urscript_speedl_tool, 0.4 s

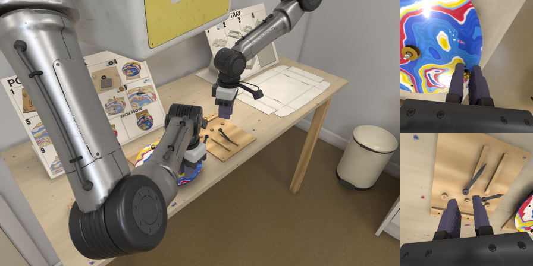R 93 529 766, -1 100 -6, -32 -6 -95, 22. L -28 566 538, 0 100 0, 80 0 -60, 12. Base. Camera 624, 1 63 78, 100 -1 0

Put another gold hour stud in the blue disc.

speedl(in_tool([0.002, -0.007, 0.002, 0.08, -0.01, -0.04]), a=5) # right
rq_move(196) # right
speedl(in_tool([0.000, 0.000, 0.000, 0.00, 0.00, 0.00]), a=5) # left
rq_move(255) # left
set_base([0.000, 0.000, 0.000])
